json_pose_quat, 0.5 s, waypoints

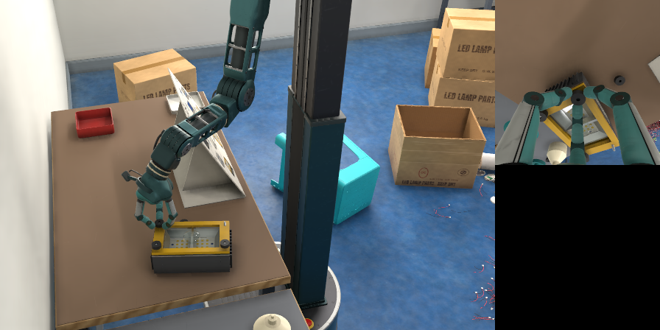R 404 262 98, 0 0 -100, -95 -31 0, 23, tips 0 -19 152, 18 10 152, -18 10 153. Base. Camera 447 1442 1117, -19 -79 -58, -97 24 0
{"arm": {"position": [0.404, 0.262, 0.098], "rotation": [0.002, -0.809, 0.587, 0.000], "gripper": 0.023, "thumb": [0.000, -0.019, 0.152], "index": [0.018, 0.010, 0.152], "middle": [-0.018, 0.010, 0.153]}, "base": [0.000, 0.000, 0.000]}

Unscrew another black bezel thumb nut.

{"arm": {"position": [0.404, 0.262, 0.100], "rotation": [-0.001, -0.404, 0.915, 0.000], "gripper": 0.039, "thumb": [0.000, -0.028, 0.153], "index": [0.024, 0.014, 0.152], "middle": [-0.024, 0.014, 0.152]}}
